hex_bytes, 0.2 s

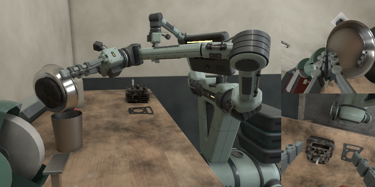R 85 69 1124, 0 100 0, 11 0 -99, 116. L -199 63 513, -74 20 -64, -42 60 68, 2. Camera 304, 0 22 98, 100 1 0

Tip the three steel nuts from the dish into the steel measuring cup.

80080080080080080000082584275B8F490C88DFF5
